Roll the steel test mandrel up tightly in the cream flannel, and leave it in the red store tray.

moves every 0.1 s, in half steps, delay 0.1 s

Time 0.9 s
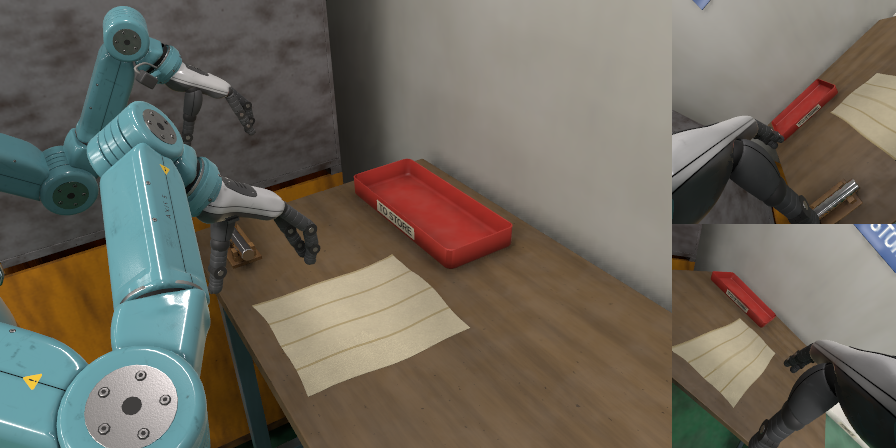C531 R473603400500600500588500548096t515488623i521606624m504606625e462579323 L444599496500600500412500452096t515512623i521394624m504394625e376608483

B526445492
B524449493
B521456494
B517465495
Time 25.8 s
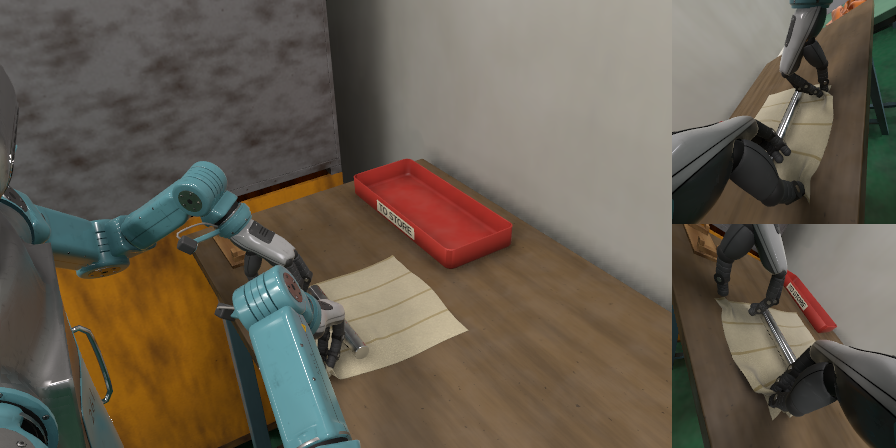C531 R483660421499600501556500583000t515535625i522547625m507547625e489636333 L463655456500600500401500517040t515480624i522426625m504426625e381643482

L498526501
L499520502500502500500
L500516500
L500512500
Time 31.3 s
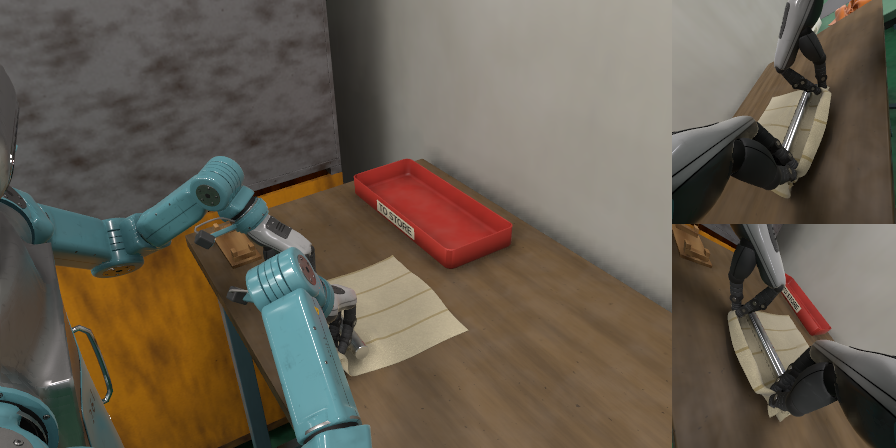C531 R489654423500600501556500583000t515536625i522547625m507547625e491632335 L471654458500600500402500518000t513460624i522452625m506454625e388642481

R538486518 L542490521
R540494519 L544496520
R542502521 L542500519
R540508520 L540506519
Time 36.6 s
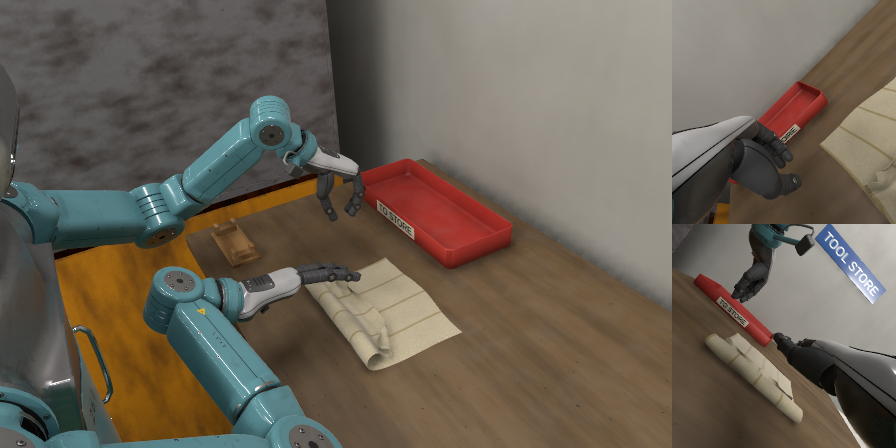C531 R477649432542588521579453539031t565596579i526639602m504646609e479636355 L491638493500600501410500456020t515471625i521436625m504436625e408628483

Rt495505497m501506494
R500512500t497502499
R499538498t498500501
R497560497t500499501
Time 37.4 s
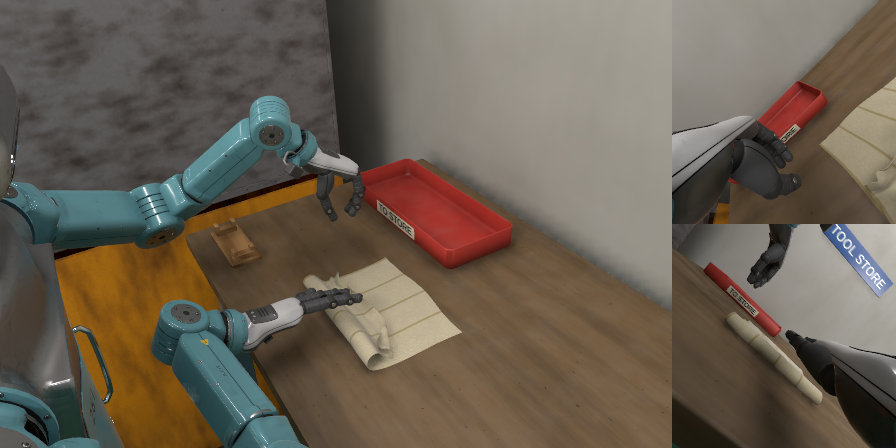C531 R477664432542588521579453539029t555604575i527643597m505653603e476642351 L491638493500600501410500456020t515471625i521436625m504436625e408628483

R500542500e490512493
R499534502e493510496
R499516502
Rt501500500
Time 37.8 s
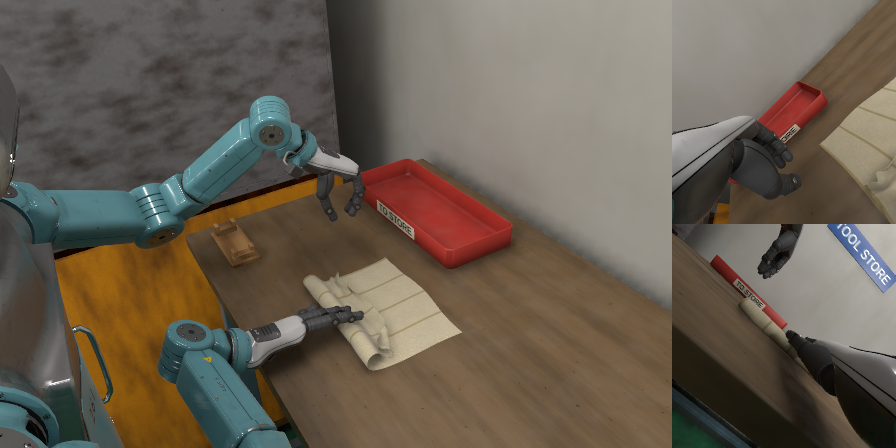C531 R477672432542588521579453539030t556604574i527644597m505653603e474644349 L491639493500600501410500456020t515471625i521436625m504436625e408628483

hold
R500500500500502500500t499500500
Rt497501500
hold
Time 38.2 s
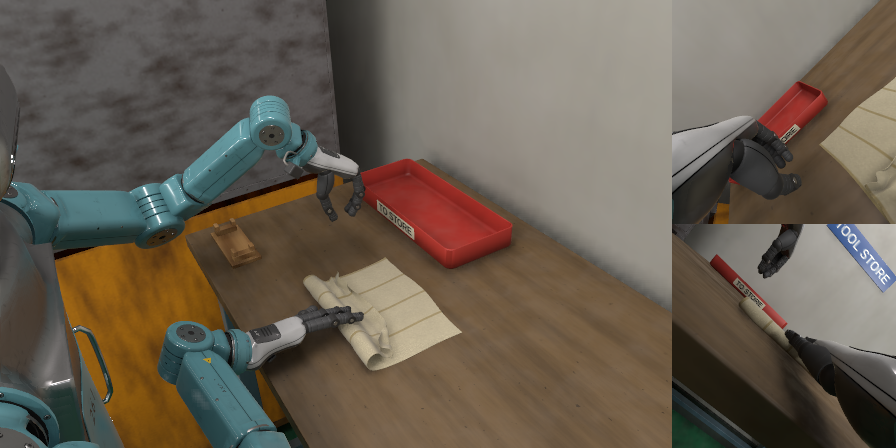C531 R476672432542588521579453538030t557603574i527644597m505653603e474644350 L491638493500600501410500456020t515471625i521436625m504436625e408628483

Rt499501500
Rt501500500
R500502500
R500504500t499500500i499499501
R511506503t500499500
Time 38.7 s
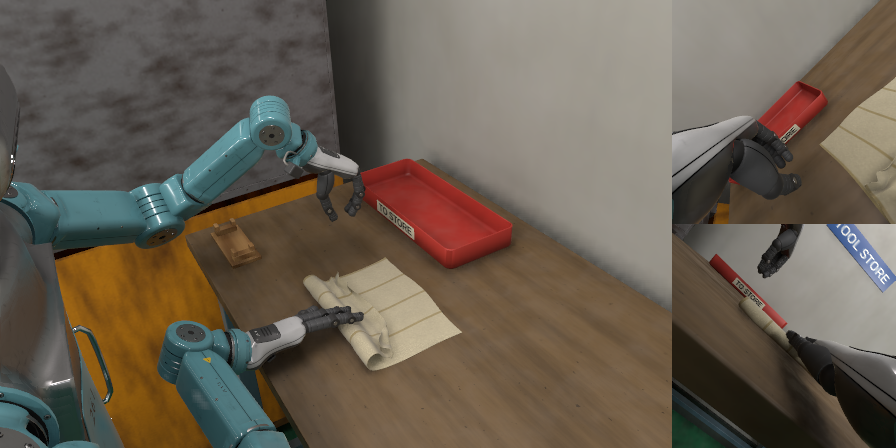C531 R476672432542588521580453538029t555604574i527644597m505653603e474645350 L491638493500600501410500456020t515471625i521436625m504436625e408628483

R524506511t501500500
R542504519t501500500
R555502527i500498502
R562500529
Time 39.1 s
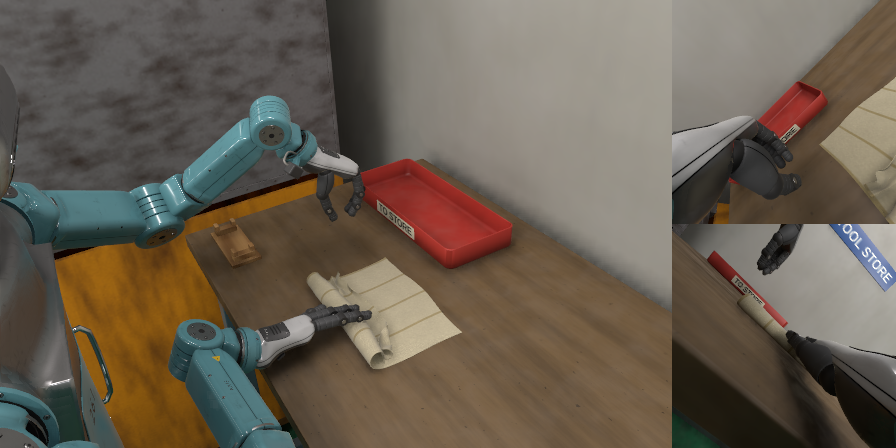C531 R481673434542588521579453538030t556604574i526644596m505653602e475644350 L491638493500600501410500456020t515471625i521436625m504436625e408628483

R562498529t501500500
R564498530i500501499
R564502530t501499501
R564504530t501498502
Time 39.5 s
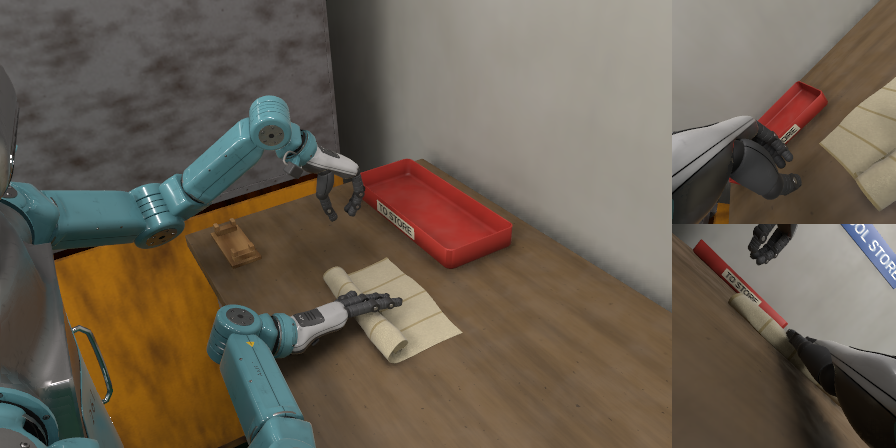C531 R494672441542588521579453538028t556605573i526643598m505653602e477641351 L491638493500600501410500456020t515471625i521436625m504436625e408628483

R564504532t500498503
R564506530
R564506530t500498503
R564506530
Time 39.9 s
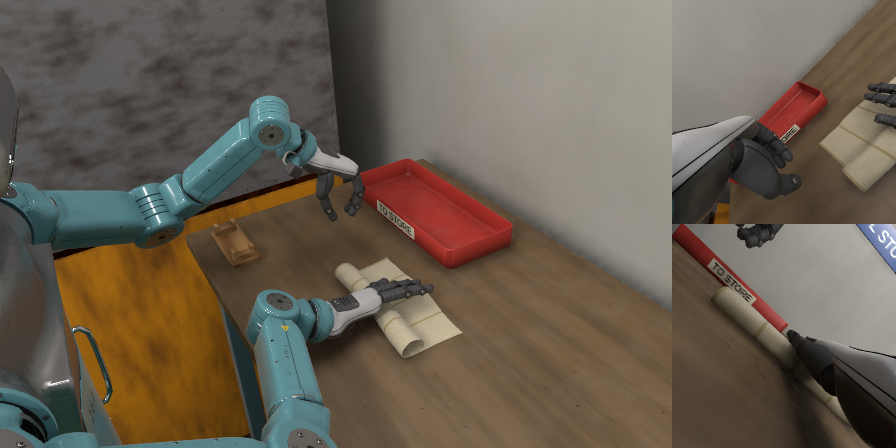C531 R507672447542588521580453538029t555604574i526643597m505653602e478637355 L491638493500600501410500456020t515471625i521436625m504436625e408628483

R564506530
R562508529t501499501
R562508529
R553506524
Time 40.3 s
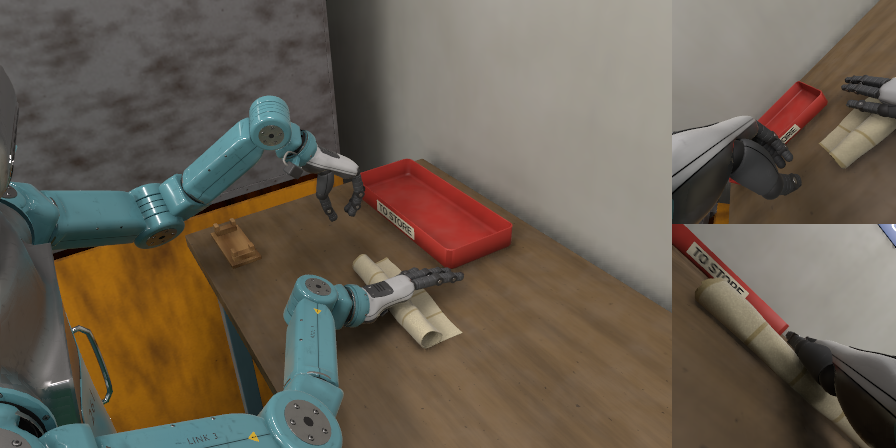C531 R521671454542588521580453538030t555603576i526643597m505653602e477632361 L491638493500600501410500456020t515471625i521436625m504436625e408628483

R540506519t502500500
R522504511
Rt501500499
R502504501t500501499
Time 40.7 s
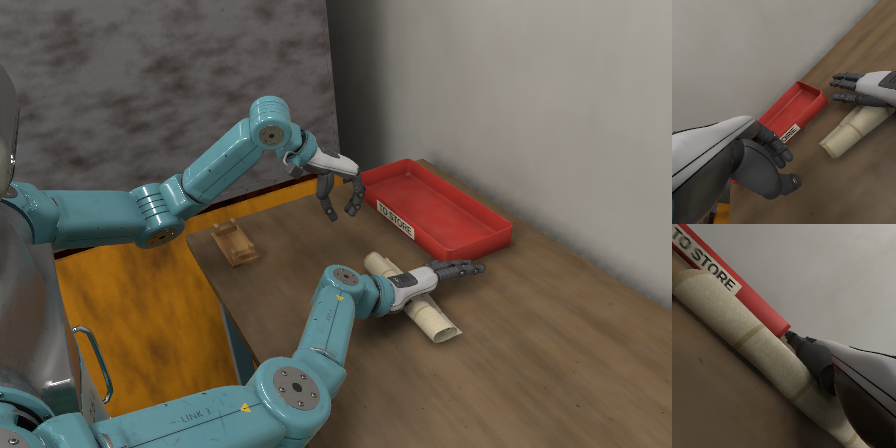C531 R529671458541589521580454538030t557603576i526643597m505653602e475627368 L491638493500600501410500456020t515471625i521436625m504436625e408628483

hold
hold
R500498500500500500500t499501500
R498490499501500498500
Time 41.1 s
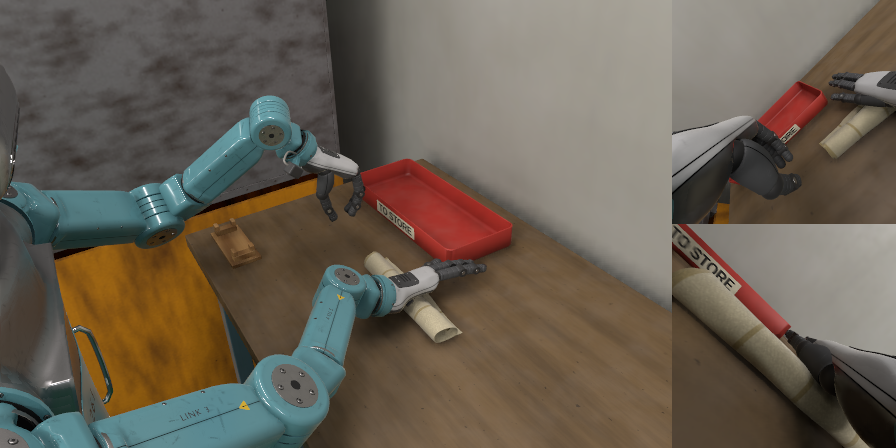C531 R530671458542589521580454538030t557604574i526643597m505653602e475627368 L491638493500600501410500456020t515471625i521436625m504436625e408628483

R496480499t500500499e518490489
R487476494t499500500e528484483
R479478487t499500500e530488476
R458488479e524504468
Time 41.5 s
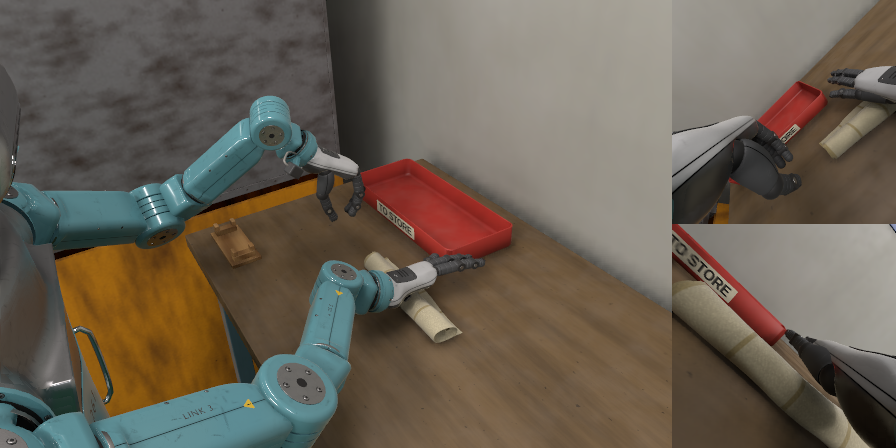C531 R529668458542588521579453538030t557603574i526643597m505653602e478625366 L491638493500600501410500456020t515471625i521436625m504436625e408629483

R440496471t499501500e517516463
R431502466t499501500e514522462
R432502463e509526465
R430504462498500499500t501500500e499534468
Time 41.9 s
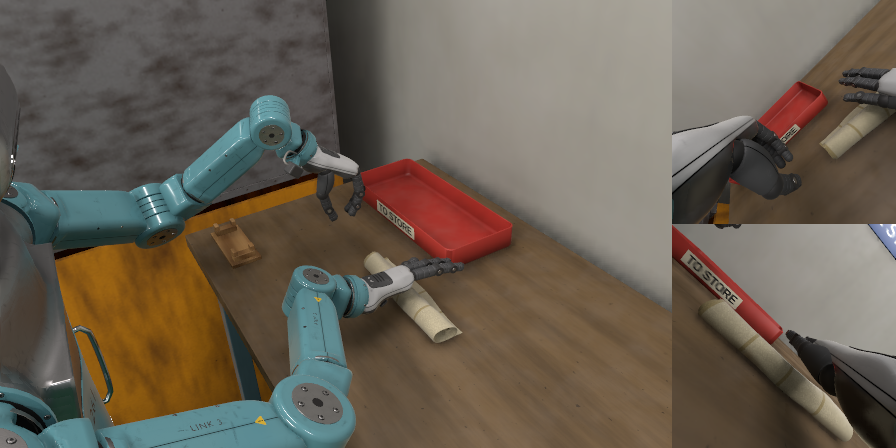C531 R517666452542588522579452538029t556604574i526643597m505653602e482627359 L491638493500600501410500456020t515471625i521436625m504436625e408628483

R431504465
R447512474
R470520482t499500500
R486526492
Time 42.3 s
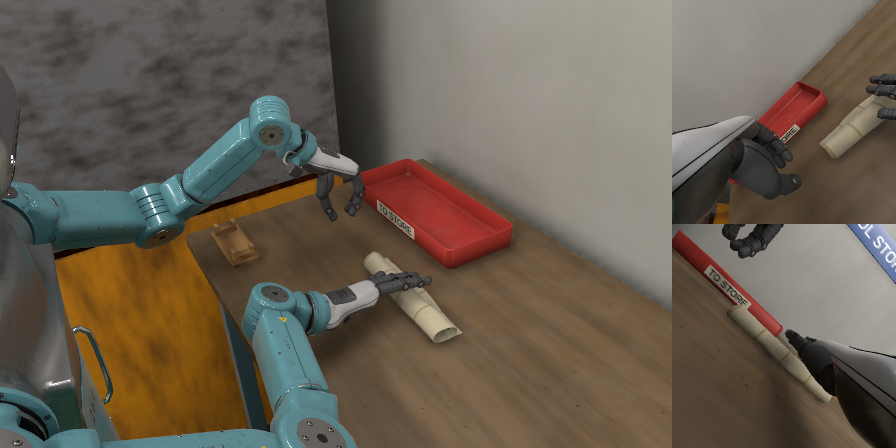C531 R504667445543588521579452538030t557604574i526643597m505653602e482634354 L491638493500600501410500456020t515471625i521436625m504436625e408629483

R494526498t499500500
R499516502
hold
R500502500t499501500i501499501
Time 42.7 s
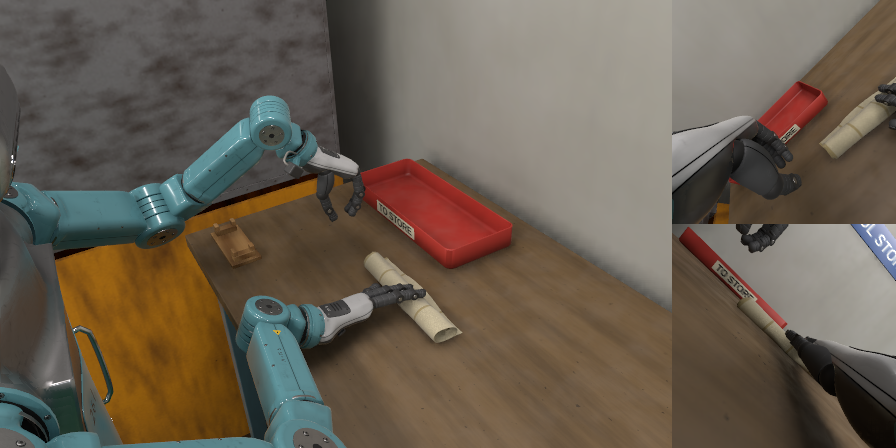C531 R502672444543588521579452538030t556603574i526644596m505653602e480636353 L491638493500600501410500456020t515471625i521436625m504436625e408629483

Rt501500500
Rt501500500
Rt500500501
R500502500t499500500
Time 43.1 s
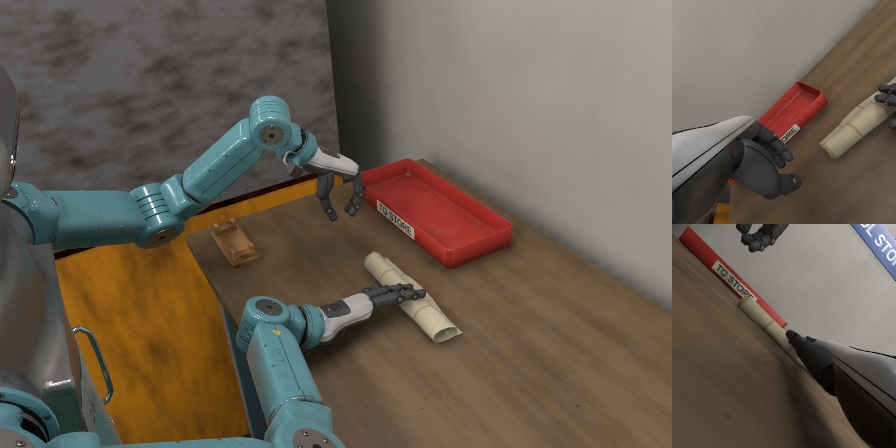C531 R502672444543588521579452538030t557604574i527644596m505653602e480636353 L491638493500600501410500456020t515471625i521436625m504436625e408629483

R500504500i500499502
R509504505
R522504511i500498503
R540502520i501498502m499500500
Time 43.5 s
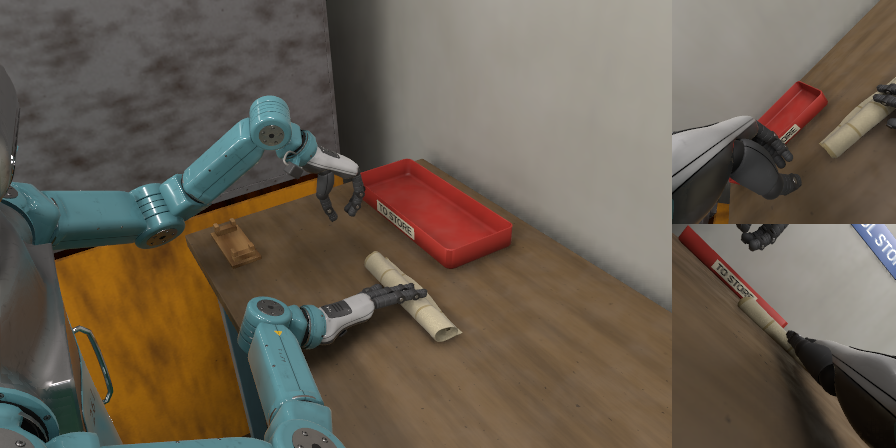C531 R504672445543588521579452538030t555604574i527645595m505654602e480636353 L491638493500600501410500456020t515471625i521436625m504436625e408629483

R556502528
R566502530
R566502530i501499500
R557502526
